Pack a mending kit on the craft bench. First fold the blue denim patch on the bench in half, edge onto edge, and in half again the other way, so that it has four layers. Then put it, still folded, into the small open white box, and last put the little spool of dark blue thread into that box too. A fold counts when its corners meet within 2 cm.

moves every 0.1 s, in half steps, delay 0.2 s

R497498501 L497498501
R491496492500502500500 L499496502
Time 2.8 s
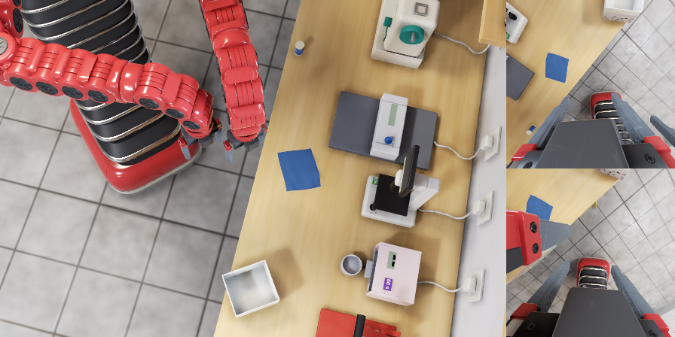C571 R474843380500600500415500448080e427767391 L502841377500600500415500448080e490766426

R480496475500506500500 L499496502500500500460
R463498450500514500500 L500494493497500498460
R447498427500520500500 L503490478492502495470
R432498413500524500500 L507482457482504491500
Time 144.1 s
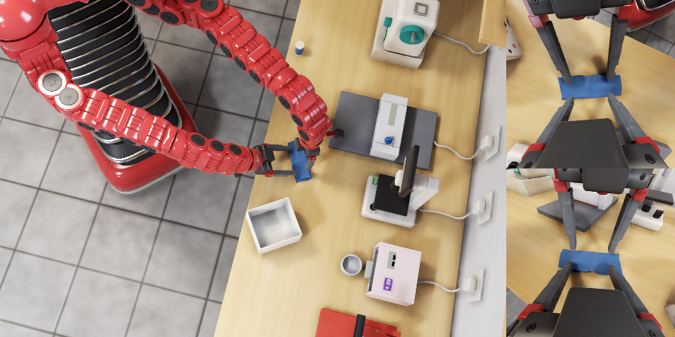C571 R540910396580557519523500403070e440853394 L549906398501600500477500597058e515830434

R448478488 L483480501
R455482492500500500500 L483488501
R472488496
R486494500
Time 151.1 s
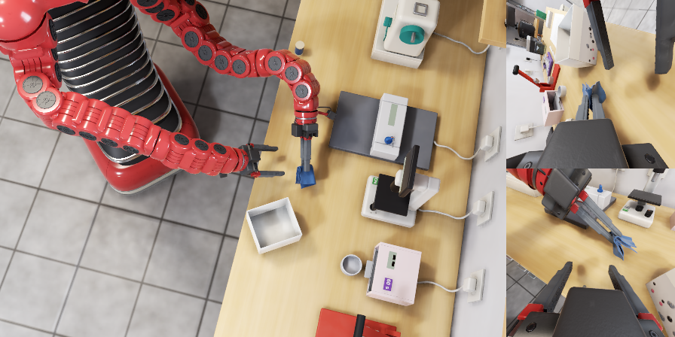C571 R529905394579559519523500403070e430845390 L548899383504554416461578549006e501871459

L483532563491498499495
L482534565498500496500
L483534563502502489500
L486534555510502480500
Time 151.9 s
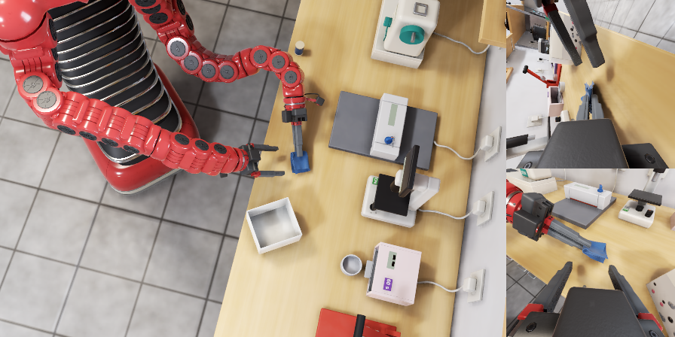C571 R529905394579559519523500403070e430845390 L544909399511548413470585543004e489888464

L494508513552506486500
L496504509555504500500
L498504506552500508500e533434442
L498502506547500509500e519418431
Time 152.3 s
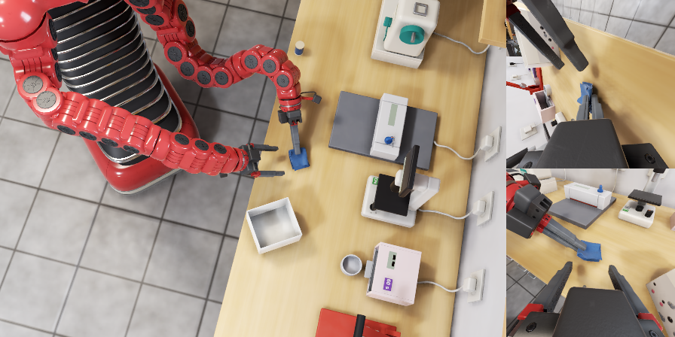C571 R529905394579559519523500403070e430845390 L543911402517565426483576563004e487886459

L496500507541500507500e506422435
Re501504498 L493496507533500507500e509434453
Re501502498 L496496507526500505500e510456473
hold
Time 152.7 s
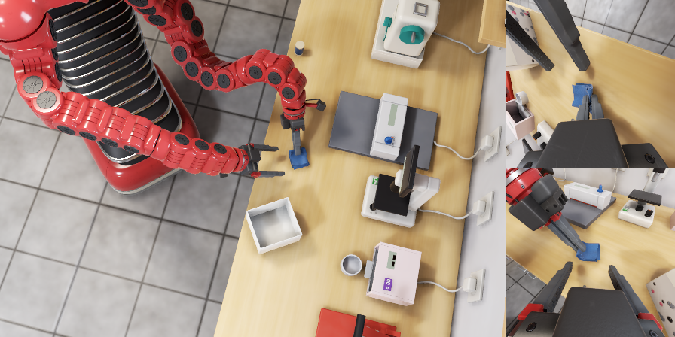C571 R529905393579559519523500403070e430845390 L543912403512584448480554582004e491873449

hold
L499498502
hold
hold
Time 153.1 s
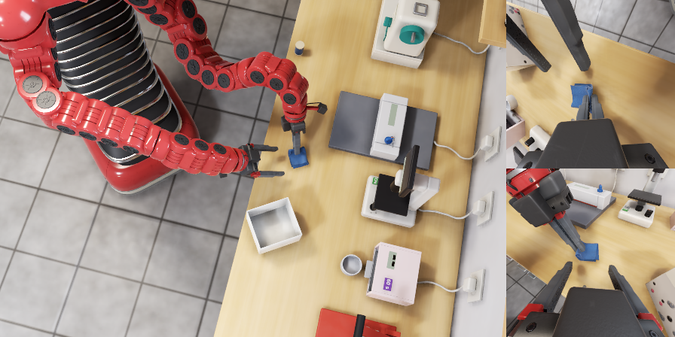C571 R529905393579559519523500403070e430845390 L543912404510590457479544587004e492868445

hold
hold
hold
L497498498
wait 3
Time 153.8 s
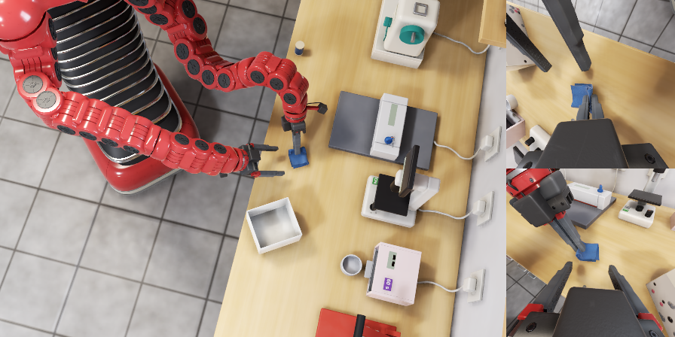C571 R529905394579559519523500403070e430845390 L543912403510590457479544587004e492868446

hold
L499496502500500500514
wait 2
L497496501
L497494501e499492497
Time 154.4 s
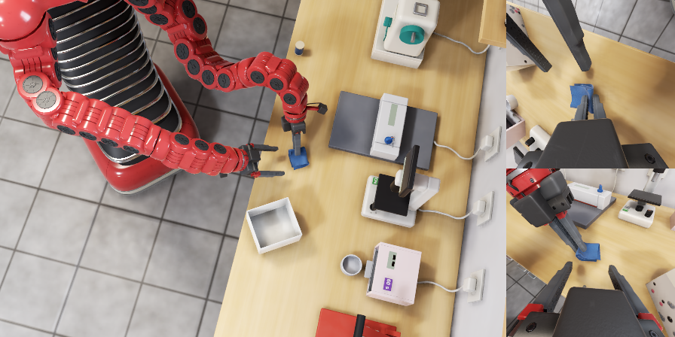C571 R529905393579559519523500403070e430845390 L543912403510590457479544587016e492868445

L496492502e497488498
L496484507500500500506e496480495
L495470511
L495460516500500500510
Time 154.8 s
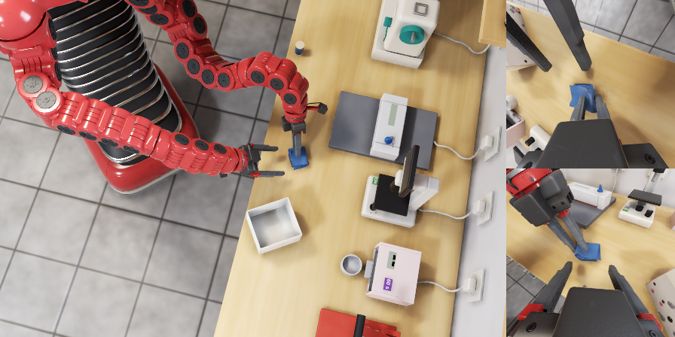C571 R529905394579559519523500403070e430845390 L543912403510590458479544587018e492867445

L495454516
L494462513
hold
hold
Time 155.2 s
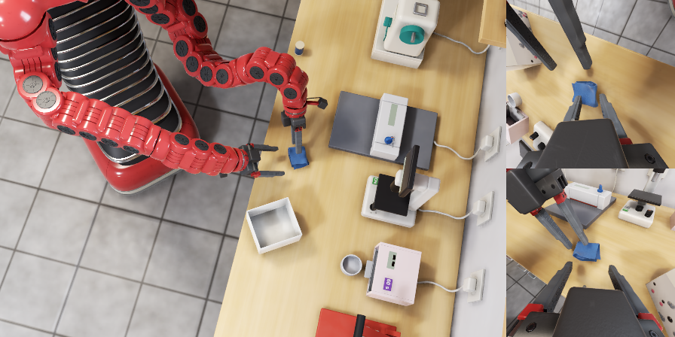C571 R529905394579559519523500403070e430845390 L543906406510590457479544587034e491862445

hold
hold
hold
L499496502
hold
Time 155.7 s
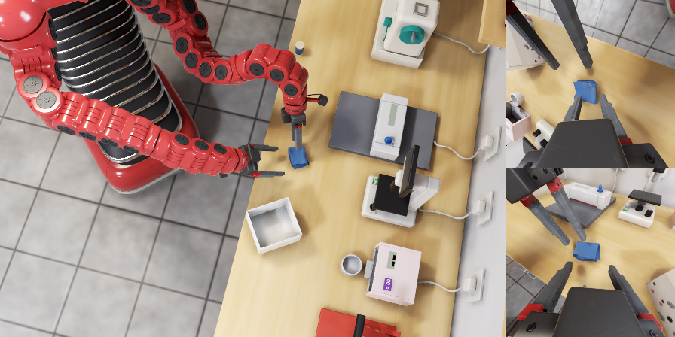C571 R529905394579559519523500403070e430845390 L542904406510590458479544587034e491859445

hold
hold
L494498498513500502466
L494500498515500503500
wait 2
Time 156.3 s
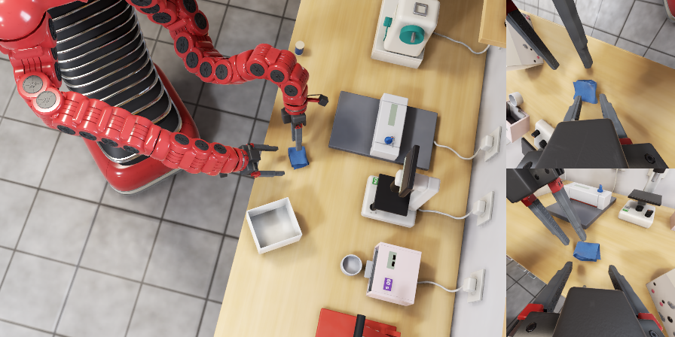C571 R529905394579559519523500403070e430845390 L542904406509592461478540589031e491859445

hold
hold
hold
hold
L494498494511500502500
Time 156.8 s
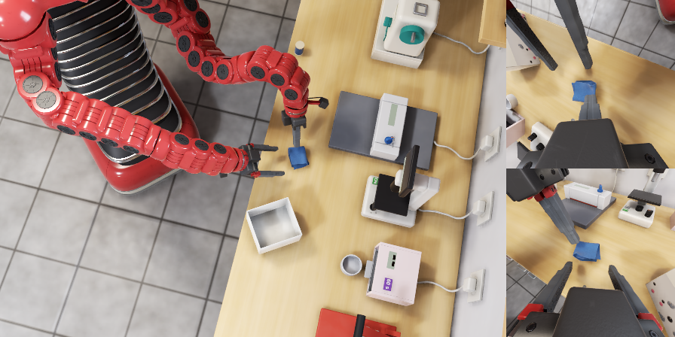C571 R529905394579559519523500403070e430845390 L542904406509593464478537590000e492857445

L492498490521500504500e527474503
L488498490532500506500e542460506
L488500497536500507500e554452509
L486502503538500508500e560450499
L488504504537500510500e559448486
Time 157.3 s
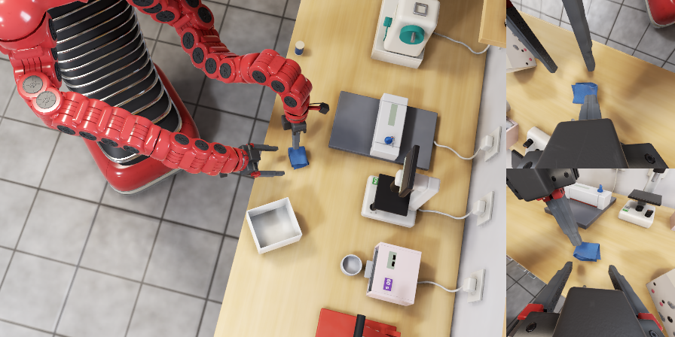C571 R529905394579559519523500403070e430845390 L541904405507596473478528593000e496854445

L490504505529498507500e546456480
L491506506520498506500e533468483
L491510506511500502500e519482493
L495512504504500501500e512490500
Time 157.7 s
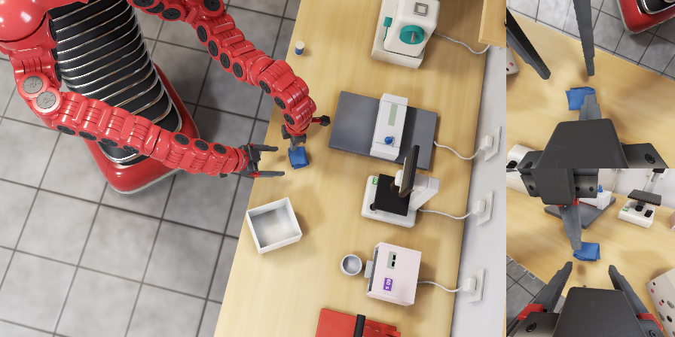C571 R529905393579559519523500403070e430845390 L540906404502600495477505597000e505845443

L496518499e511494502
L498520496e511496502
L500518493e510496499
L499518494e511494498
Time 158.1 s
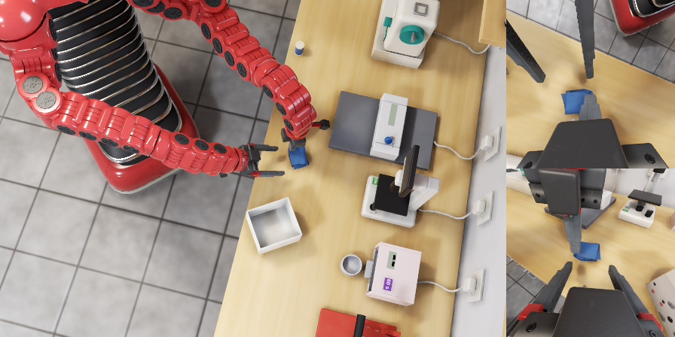C571 R529905394579559519523500403070e430845390 L539908405500600501476499597000e508842443

L501512496e508494498
L499508497e507490500
Le507494500
hold
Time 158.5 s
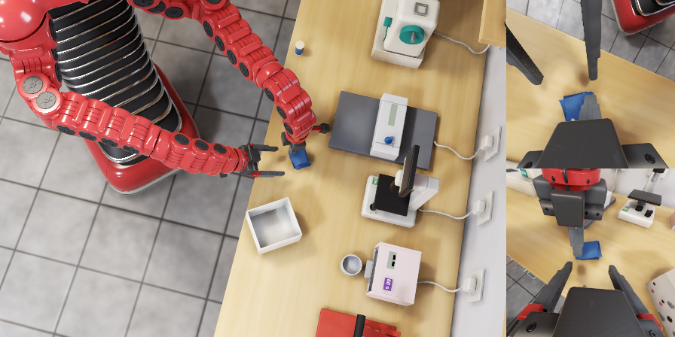C571 R529905393579559519523500403070e430845390 L539912404500600500476500597000e509841443

hold
hold
hold
L497500501
hold
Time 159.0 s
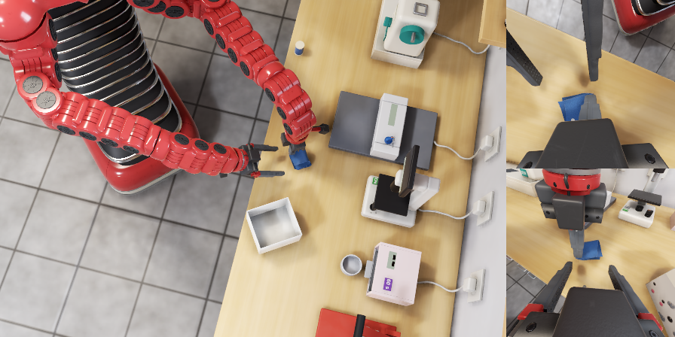C571 R529905394579559519523500403070e430845390 L539913404500600500476500597000e510840444

hold
hold
L499488502
L499476502e507476500
L502464501e513460502
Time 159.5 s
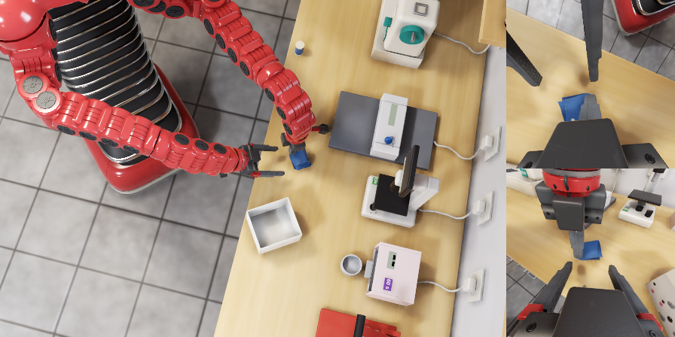C571 R529905394579559519523500403070e430845390 L539913404500600500476500597000e510840444

Re499502497 L506458502500500500534e516450501
Re501502498 L512460500e518458495
L516464498
L516474498
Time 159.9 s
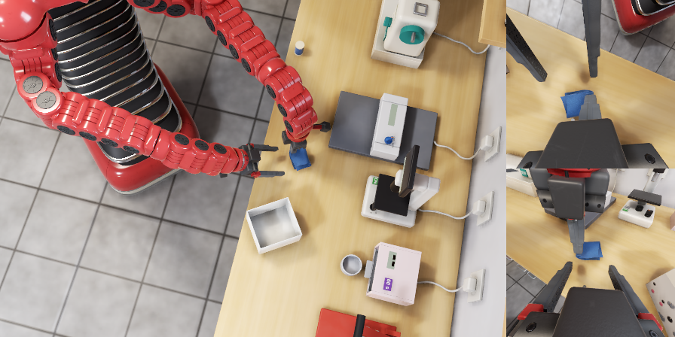C571 R529905394579559519523500403070e430845390 L540908404501600500476500597000e511835445

L513484499
L508492503
hold
L499496502
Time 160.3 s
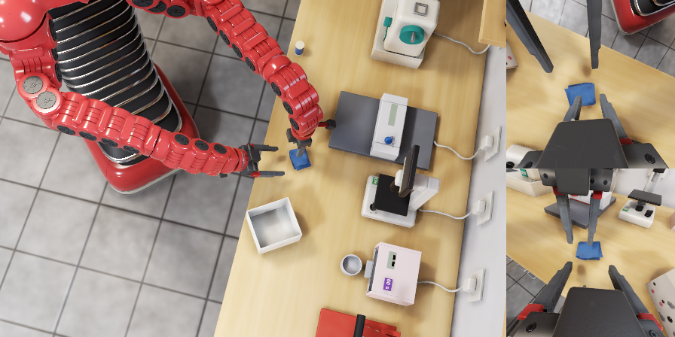C571 R529905393579559519523500403070e430845390 L543904404500600500476500597034e513831443

hold
hold
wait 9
R498496503e489540498
Re481584511 Le502502494
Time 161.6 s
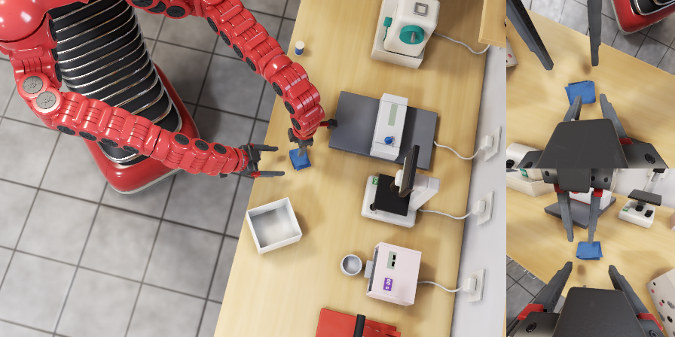C571 R529905393579559519523500403070e430845390 L544904404500600500476500597034e513830443

Re485590516
Re492570519
Re500552519
Re505548522
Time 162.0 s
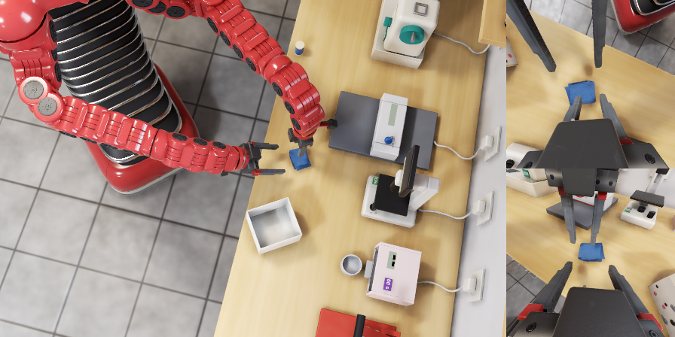C571 R529904395578559519524500403070e428854392 L544904404500600500476500597034e513831443

R498498499e509550527
Re512548529
Re518544528
Re514536526
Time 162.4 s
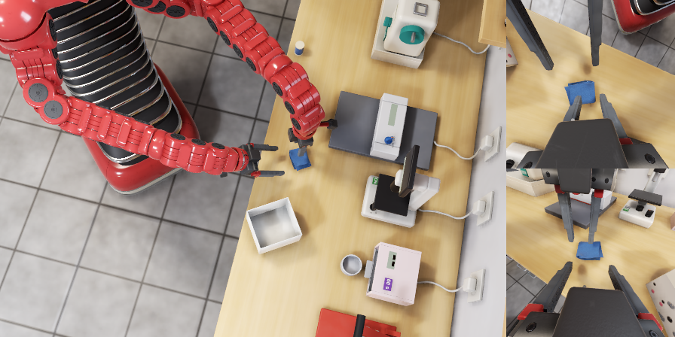C571 R529905393579559519523500403070e427862396 L544904404500600500476500597034e513830443

R498498503e515532521
Re514528516
Re513526513
Re513520506
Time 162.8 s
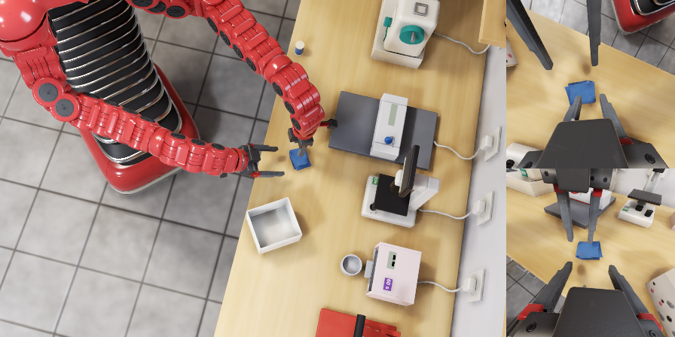C571 R529905393579559519523500403070e430869401 L544904404500600500476500597034e513831443

hold
Re510516499
hold
Re507516497 Le499500494
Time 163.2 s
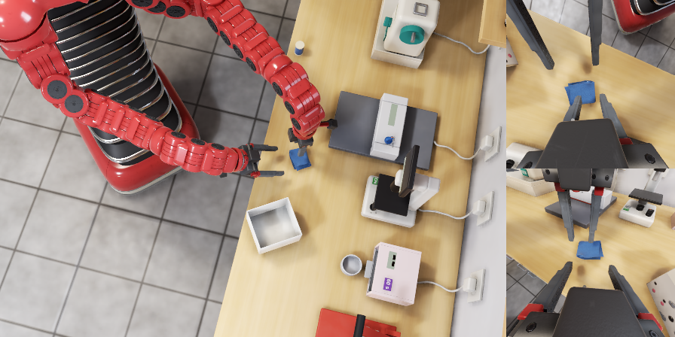C571 R529905394579559519523501403070e431873404 L544904404500600500476500597034e513831443

hold
Re503512492
hold
Re502510489
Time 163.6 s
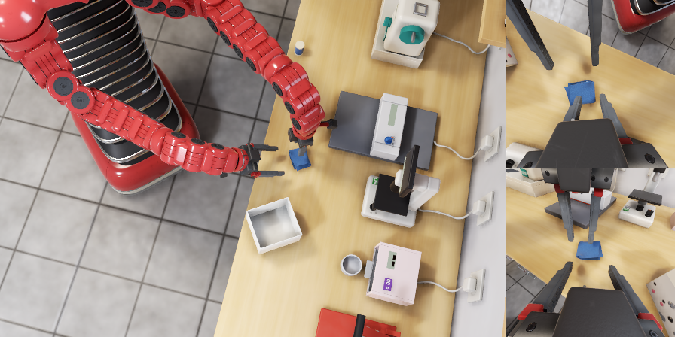C571 R529905394579559519523501403070e432876404 L544904404500600500476500597034e513831443

hold
hold
Re499502490
Re498502489
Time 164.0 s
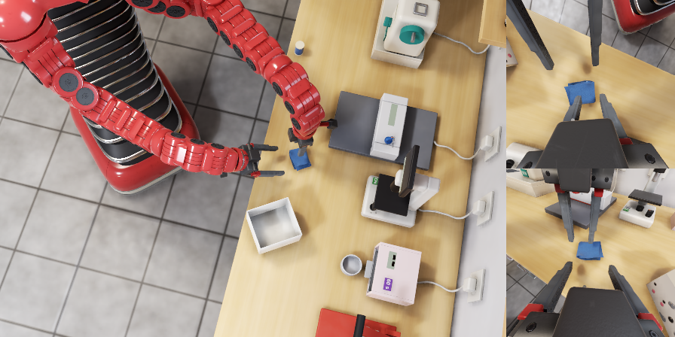C571 R529905394579559519523500403070e432877403 L544904404500600500476500597034e513831443

Re497502486
Re495500485
Re495498482
Re495496482
Re493494481
Re491492480
R497496501e490488479 L497498501500500500478
R484494492e479490474 Le500500493
R467490481500504500500e464494467 Le500500493
R440480461499508502500 L497496501
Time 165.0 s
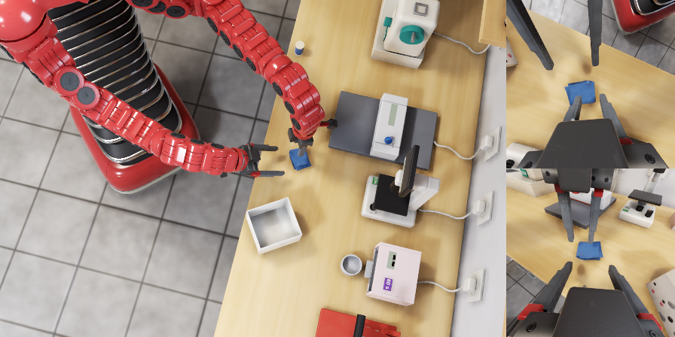C571 R529905394579559519523500403070e432877403 L544904404500600500476500597034e513831443

R417466448496512502500
R404468435497516505500
R403480430498518506500
R406484420501524510500e397522383 L497498501
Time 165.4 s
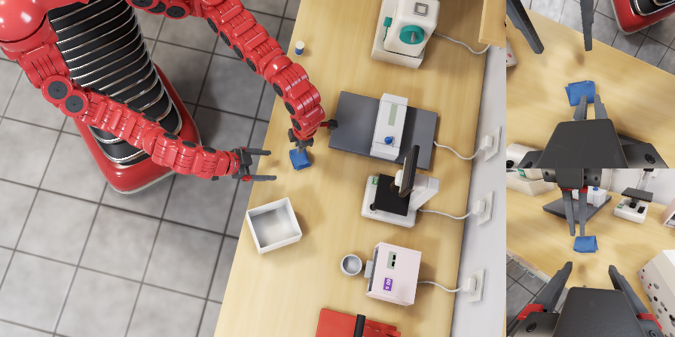C571 R521903388579559516519500402070e428876406 L544904404500600500476500597012e514831443

R412484412501530513500e378492361
R412478405501536517500e376468357 L499496502
R393438383497544519500
R378404368496552521500 L497496501
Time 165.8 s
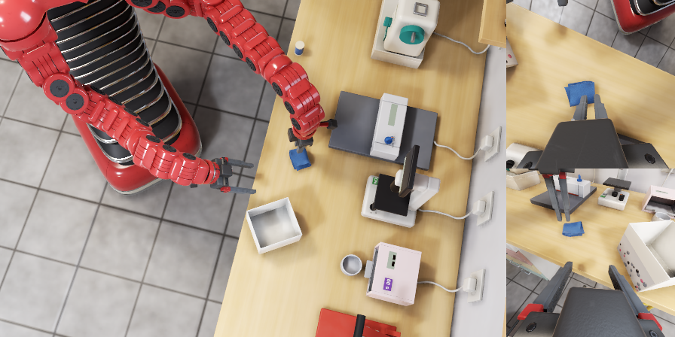C571 R508906378578562508509502400070e421882403 L544904404500600500476500597012e514830443

R373388361495558523500 L496496502
R378394368496560521500
R388418382500560522500
R409456405504552519500
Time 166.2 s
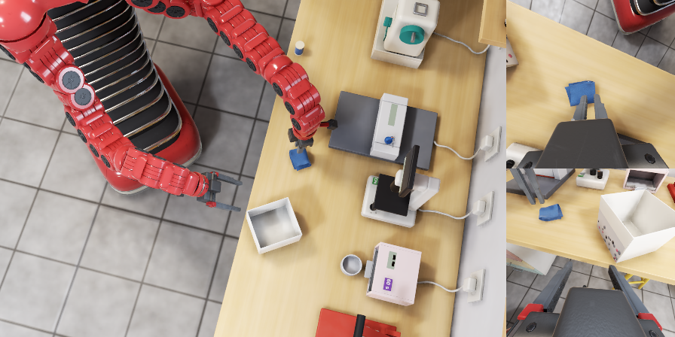C571 R499909366573568499495503400070e408880389 L544904404500600500476500597012e514830443

R435494431509540515500
R440500435507540514500
R438500438507540514500
R435500439506540516500
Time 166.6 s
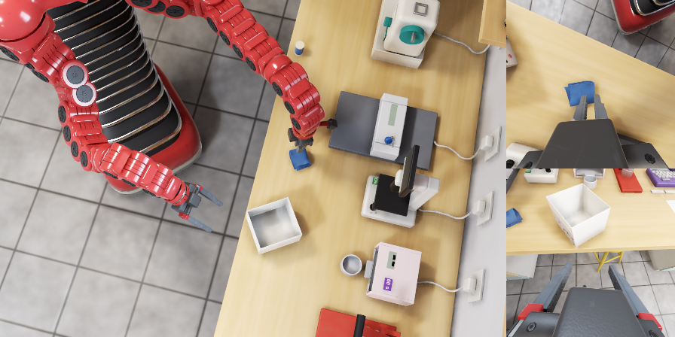C571 R480897345559577476461501408070e401866382 L544904404500600500476500597012e514830443

R435498439507538514500
R430496435507538512500 L500500488500496500500
R418496432505536510500 L507506474498492499500
R403498430505534508500 L510514459498490499500
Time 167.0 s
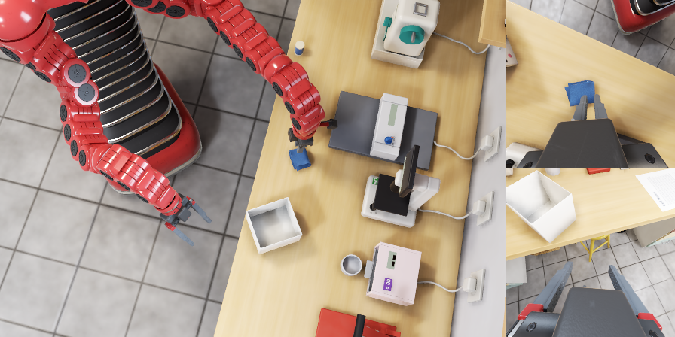C571 R470897334545583467440501420070e401862380 L544904404500600500476500597012e514830443

R394500431503532507500 L509522456498490499500
R397498435504528505500 L505528467
R399498439504526505500 L502528482
R414496449503522502500e473496475 L501526496
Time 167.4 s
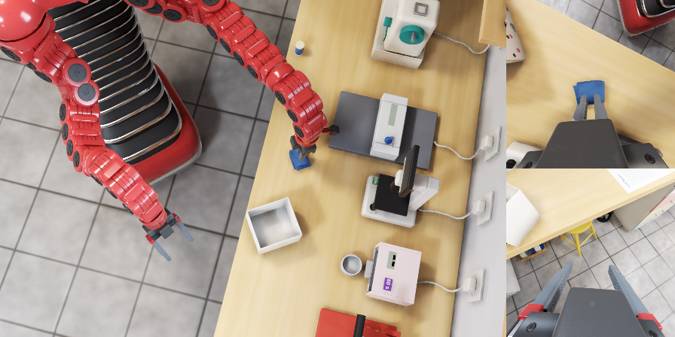C571 R455897322534586462425501434070e397859377 L546906398500600499471500596012e514830437

R432498461502518501500 L500524500
R459498476500512500500 L497518501
hold
R494496498
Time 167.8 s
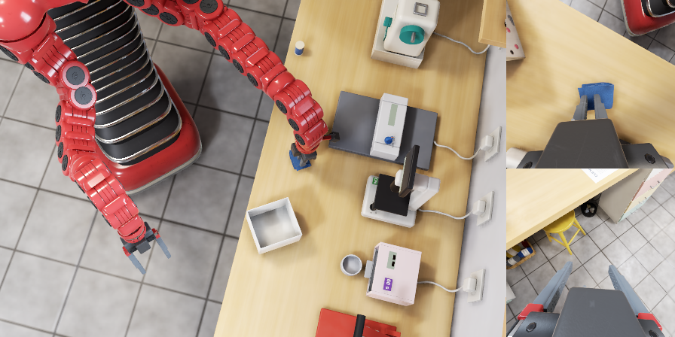C571 R439897312526588460416500446070e391858373 L546911395500600499470501595012e514833433

hold
hold
R497498501
hold
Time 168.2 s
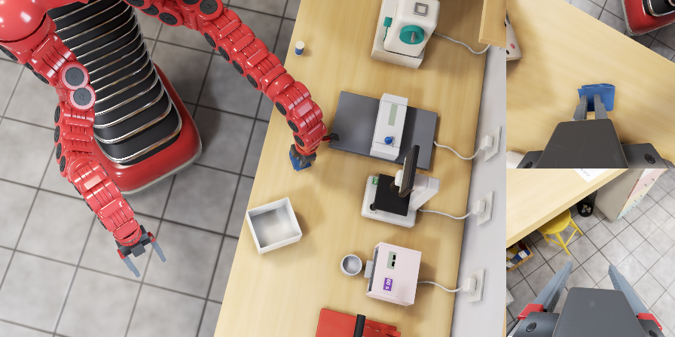C571 R437897311525588459415500448070e390858373 L546913395500600499470501595012e514834433

hold
R499500502
hold
hold
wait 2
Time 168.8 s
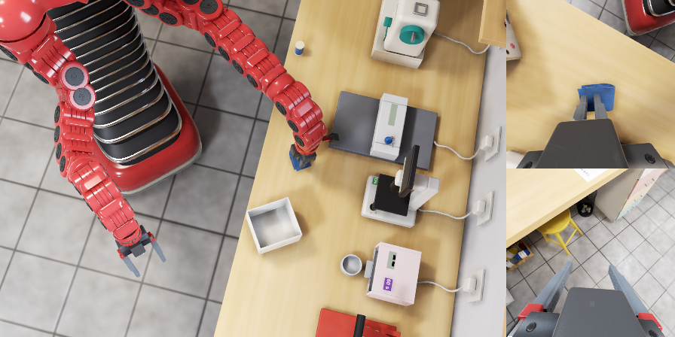C571 R437897310525588459415500448070e390858373 L546913395500600499470501595012e514834433

L496498502
L496500502500498500500
L488500497500490500500
L477500488500478500500
L465500480500470500500
L459500478500464500500
L456500476500462500500
